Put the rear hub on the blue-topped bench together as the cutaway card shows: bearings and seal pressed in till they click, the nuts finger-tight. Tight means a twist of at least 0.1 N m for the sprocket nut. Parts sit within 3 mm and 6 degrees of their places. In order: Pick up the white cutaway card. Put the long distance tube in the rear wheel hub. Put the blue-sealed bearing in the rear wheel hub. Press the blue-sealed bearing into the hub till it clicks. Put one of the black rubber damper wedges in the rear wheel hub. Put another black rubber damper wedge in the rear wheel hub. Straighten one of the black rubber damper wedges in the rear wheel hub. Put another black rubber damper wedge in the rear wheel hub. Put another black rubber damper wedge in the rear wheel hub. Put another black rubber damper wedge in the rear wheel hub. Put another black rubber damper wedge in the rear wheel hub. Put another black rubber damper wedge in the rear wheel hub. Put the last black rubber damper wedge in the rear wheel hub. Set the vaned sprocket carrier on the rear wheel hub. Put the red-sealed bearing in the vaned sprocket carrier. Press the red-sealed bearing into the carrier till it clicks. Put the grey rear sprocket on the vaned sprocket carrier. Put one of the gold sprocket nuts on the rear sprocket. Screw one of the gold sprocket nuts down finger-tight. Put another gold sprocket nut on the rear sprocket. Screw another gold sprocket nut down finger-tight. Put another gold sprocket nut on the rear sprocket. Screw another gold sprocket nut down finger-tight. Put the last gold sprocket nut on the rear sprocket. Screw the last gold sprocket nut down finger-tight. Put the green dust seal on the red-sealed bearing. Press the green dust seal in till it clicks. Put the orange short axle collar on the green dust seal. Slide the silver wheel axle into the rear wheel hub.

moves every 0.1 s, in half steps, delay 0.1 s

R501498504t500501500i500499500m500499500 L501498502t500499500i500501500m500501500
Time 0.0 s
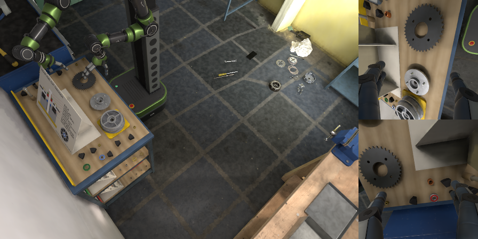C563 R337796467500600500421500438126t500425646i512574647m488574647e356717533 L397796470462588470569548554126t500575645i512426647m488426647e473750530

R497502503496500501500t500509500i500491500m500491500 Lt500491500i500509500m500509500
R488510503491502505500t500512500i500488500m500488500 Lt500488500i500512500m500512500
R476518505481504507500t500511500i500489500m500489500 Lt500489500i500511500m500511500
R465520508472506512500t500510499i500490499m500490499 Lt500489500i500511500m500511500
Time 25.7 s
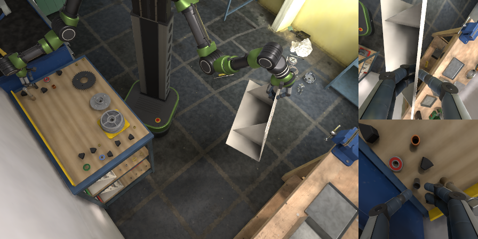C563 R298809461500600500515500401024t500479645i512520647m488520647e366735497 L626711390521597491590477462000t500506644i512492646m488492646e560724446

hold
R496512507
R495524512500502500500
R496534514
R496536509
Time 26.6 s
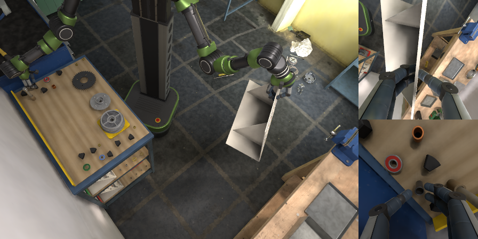C563 R297818463500600500514500401024t500479645i512520647m488520647e364733496 L626711390521597491590477462000t500506644i512492646m488492646e560724446

R501502502
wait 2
Rt500504500i500495500m500495500
Rt500505500
Ri500494500m500494500
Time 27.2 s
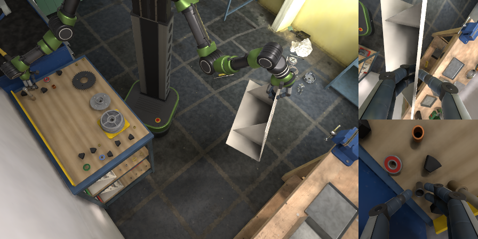C563 R297818463500600500515500401020t500481645i512518647m488518647e364733496 L626711390521597491590477462000t500506644i512492646m488492646e560724446

Rt500505500i500494500m500494500
Rt500505500i500494500m500494500
Rt500499500i500500499m500494500
Rt500504498i500495498m500497498
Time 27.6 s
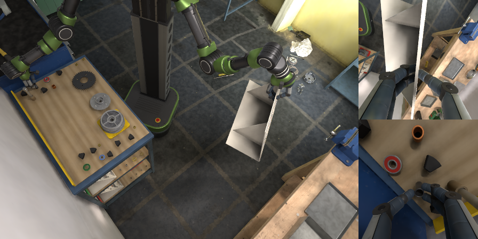C563 R297818463500600500515500401012t500484646i512515648m488513647e364733496 L626711390521597491590477462000t500506644i512492646m488492646e560724446

Rt500510495i500492496m500494496
Rm500495497
hold
Rt500508497i500492497
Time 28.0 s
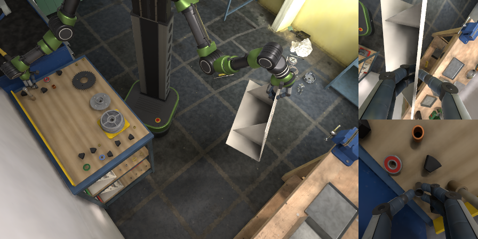C563 R297818463500600500515500401010t500485645i512514647m488512646e364733496 L626711390521597491590477462000t500506644i512492646m488492646e560724446

hold
Ri500491497
hold
R499498502 L499494502t500480490i500521488m500523487
R499490502e497488497 L499488502e499490496
R499480502e497476497 L499478502e499478496
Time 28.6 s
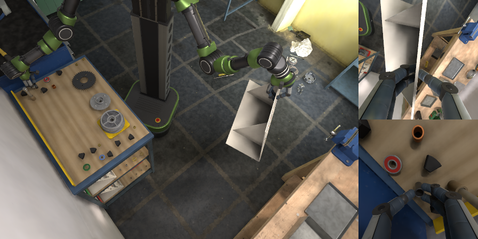C563 R297818463500600500515500401010t500486644i512514647m488512646e364733496 L626711390521597491590477462000t500506645i512492646m488492646e560724445

R499474502e497470497 L499472504e499472498
R501480504e497476497 L499476504e499480498
hold
hold
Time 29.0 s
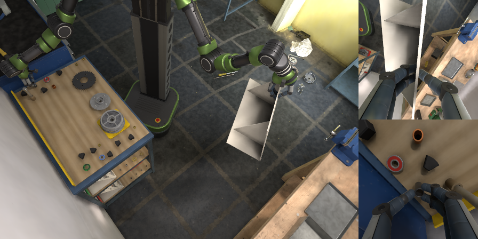C563 R297814463500600500515500401010t500486644i512514647m488512646e364729496 L626707390521597491590477462000t500506645i512492646m488492646e560720446

hold
R499480502500502500500
R502458501500506500500
R521432494499512498500
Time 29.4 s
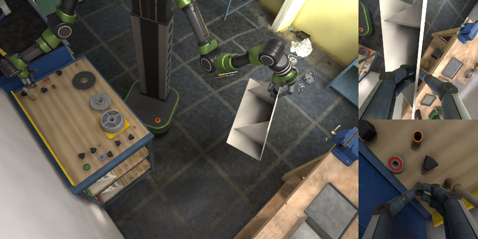C563 R297811463500600500513500401010t500486644i512514647m488512646e365730496 L626707390521597491590477462000t500506645i512492646m488492646e560720445

R545420483496518501500
R578434468484514511500
R606458458473506522500t500510496i500489496m500493497
R628480454464506527500t500511496i500488496m500492497
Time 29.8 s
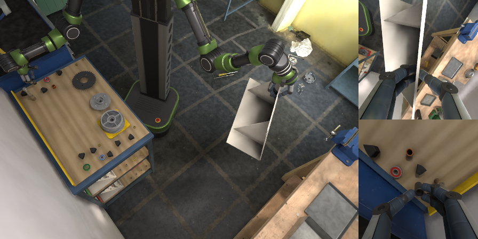C563 R309800457494600493506493400010t500486644i512514647m488512646e377738502 L626707390521597491590477462000t500506645i512492646m488492646e560720446

R637490449459512524500
R641496446456522514500
R642498443456530506500i500488495
R640498442457538495500
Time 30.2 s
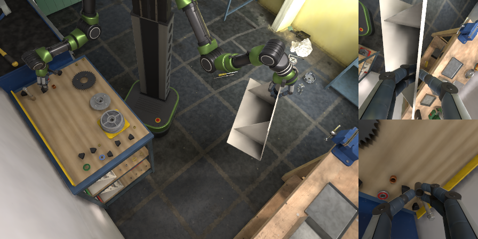C563 R330798448480594473499472404010t500486644i512514647m488511646e393746512 L627707390521597491590477462000t500506645i512492646m488492646e560720445

R640500442459544487500
R639498440464550477500
R639498440470554469500
R639496440479556462500
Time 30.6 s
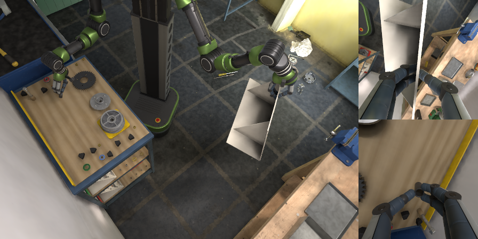C563 R358798435477587457467451419009t500486645i512514647m488511646e404749522 L626707390521597491590477462000t500506645i512492646m488492646e560720445

R639498440486554458500
R638496438498550457500
R638496436507546459500
R638496436516540462500
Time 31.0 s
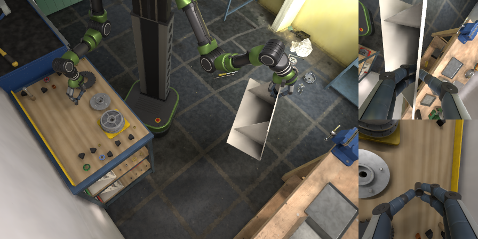C563 R379797426483589458436458435009t500486645i512514647m488511646e405749520 L627707390521597491590477462000t500506645i512492646m488492646e560720445

R640494436524534466500
R640494436530526473500
R640494436536518480500
R632494438535510486500
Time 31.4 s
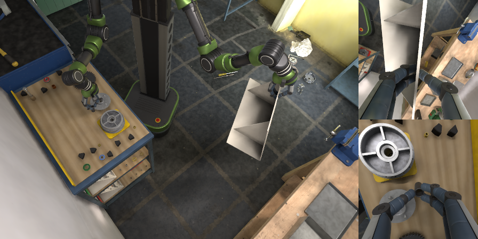C563 R407797413494597478418483446009t500486645i512514647m488511646e406745502 L626707390521597491590477462000t500506645i512492646m488492646e560720445

R619494444535506492500 L497496505
R592500458526504495500
R565506473514506498500
R534506488
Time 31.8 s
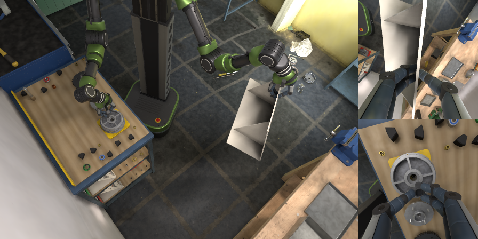C563 R425797405497600495415495447009t500486645i512514647m488511646e411737485 L627708389521597491590477462000t500506645i512492646m488492646e560720446

R514502498t500510496i500489495m500495498
Rt500507498i500491497m500497499
hold
hold
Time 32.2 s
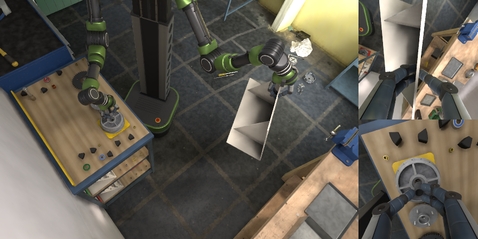C563 R427797404497600495415495448010t500485645i512514647m488511646e411737484 L626707390521597491590477462000t500506645i512492646m488492646e560720446

Rt500508497
hold
hold
hold
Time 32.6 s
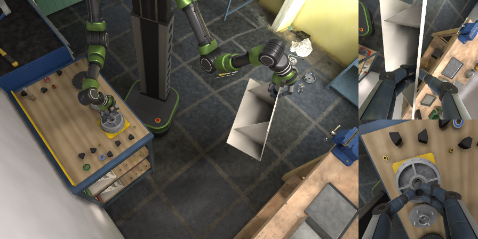C563 R427798404497600495415495448010t500486645i512514647m488512646e411737484 L626707390521597491590477462000t500506645i512492646m488492646e560720446

hold
hold
hold
hold
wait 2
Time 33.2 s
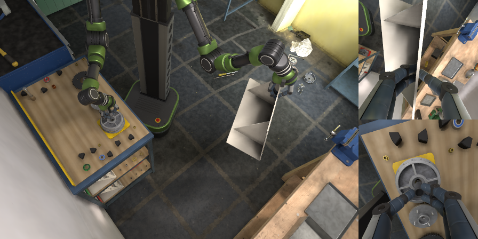C563 R427798404497600495415495448010t500486645i512514647m488512646e411737484 L626707390521597491590477462000t500506645i512492646m488492646e560720446

hold
hold
R497498505
hold
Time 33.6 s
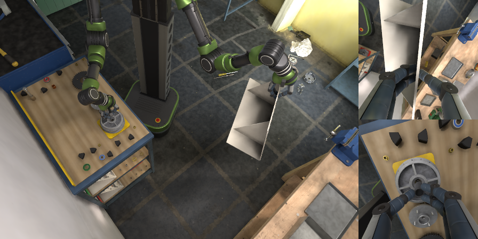C563 R427798404497600495415495448010t500486645i512514647m488512646e411737484 L626707390521597491590477462000t500506645i512492646m488492646e560720446

hold
R499498502
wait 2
R498512501499500498500
R498526501499500496500
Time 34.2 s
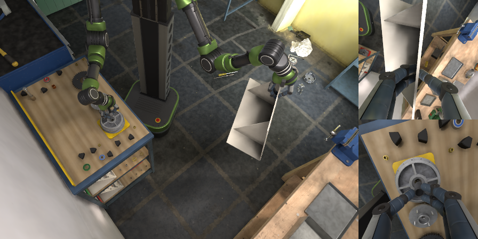C563 R427798404497600495415495448010t500486645i512514647m488512646e411737484 L626707390521597491590477462000t500506645i512492646m488492646e560720446

R498534501
R499534502
R499532502
R499528502
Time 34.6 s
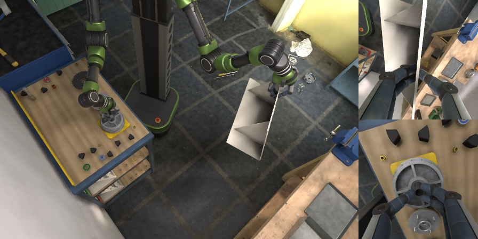C563 R427804404498600495415496448010t500486645i512514647m488512646e411736483 L626707390521597491590477462000t500506645i512492646m488492646e560720446

R499518502
hold
Lt500479488i500520489
hold
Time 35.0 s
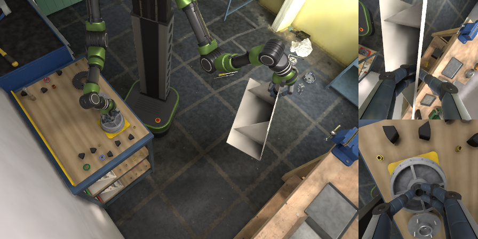C563 R427807404498600495415496448010t500486645i512514647m488512646e411736483 L626707390521597491590477462000t500506645i512492646m488492646e560720446

hold
Rt500504499i500495498m500498500
Rt500499500i500499500m500499500
Rt500498500i500502500m500501500
Rt500497500i500503500m500503500
Rt500497500i500503500m500504500
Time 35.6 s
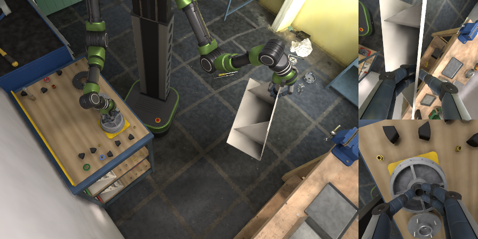C563 R427807404498600495415496448013t500484645i512516647m488512646e411736483 L626707390521597491590477462000t500506645i512492646m488492646e560720446

hold
hold
hold
R497500505
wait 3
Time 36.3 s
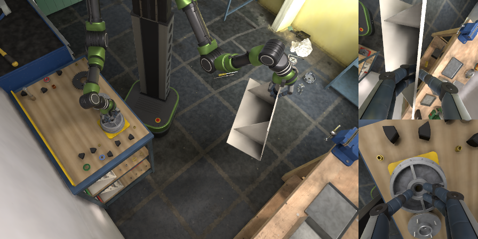C563 R427807404498600495415496448018t500481645i512518647m488516647e411736483 L626707390521597491590477462000t500506645i512492646m488492646e560720446

R497482503500506500500t500496500i500504500m500505500
R488468501500512500500t500487500i500511499m500512500
R461464494502526499500t500489500m500512500
R430476488501542498500t500493500
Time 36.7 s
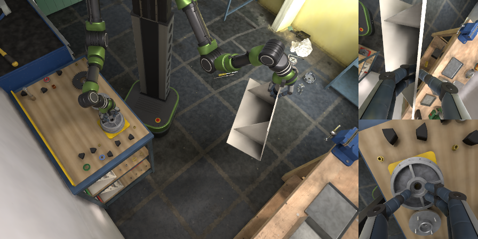C563 R425803403498600496411496454036t500472645i512525647m488525647e410736484 L626707390521597491590477462000t500506645i512492646m488492646e560720446

R401486482501556498500
R388494480501566498500
R384498479502570499500
R386498478501572498500
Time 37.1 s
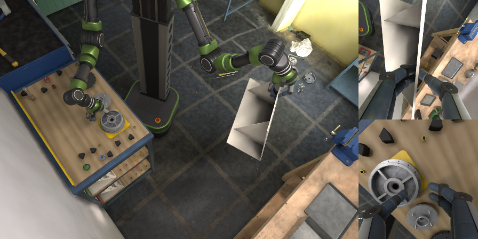C563 R407802399498600498401498490041t500470645i512529646m488528647e403736484 L626707390521597491590477462000t500506645i512492646m488492646e560720446

R386498480501570498500
R386500480501570498500
R393508482501564498500
R406516485499556498500
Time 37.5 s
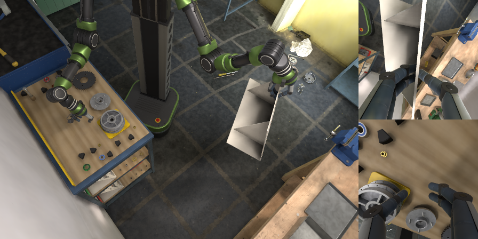C563 R387802395500600500405500532041t500470645i512529646m488528647e395735483 L626707390521597491590477462000t500506645i512492646m488492646e560720446

R437528491500542500500
R466534497498530501500
R488526501498516501500
R497512503498508501500
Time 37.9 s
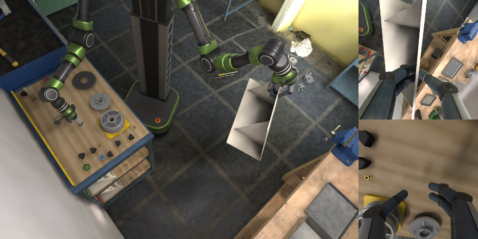C563 R379807394501600500414500552041t500470645i512529646m488528647e392734483 L626707390521597491590477462000t500506645i512492646m488492646e560720446

hold
hold
hold
B500501500
